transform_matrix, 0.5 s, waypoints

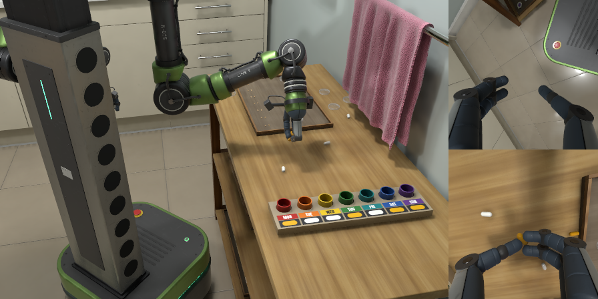R 219 -523 814, 1 1 -100, 77 63 1, 0, tips 0 -10 129, 12 8 131, -12 5 130. L 188 236 687, 34 5 -94, -93 -14 -34, 49, tips 0 34 146, 12 -33 147, -12 -33 147. Base. Camera -734 -982 1482, 67 49 -55, 58 -81 -3
right matrix: -0.635 0.773 0.009 0.219 0.773 0.635 0.007 -0.523 0.000 0.011 -1.000 0.814; gripper: 0.000; thumb: 0.000 -0.010 0.129; index: 0.012 0.008 0.131; middle: -0.012 0.005 0.130
left matrix: 0.146 -0.929 0.339 0.188 -0.989 -0.137 0.051 0.236 -0.001 -0.343 -0.939 0.687; gripper: 0.049; thumb: 0.000 0.034 0.146; index: 0.012 -0.033 0.147; middle: -0.012 -0.033 0.147
base: 0.000 0.000 0.000

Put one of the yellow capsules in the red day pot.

right matrix: -0.358 0.934 0.003 0.042 0.934 0.358 0.004 -0.603 0.003 0.004 -1.000 0.816; thumb: 0.000 -0.009 0.129; index: 0.012 0.006 0.130
left matrix: 0.146 -0.929 0.339 0.188 -0.989 -0.137 0.050 0.236 0.000 -0.343 -0.939 0.687
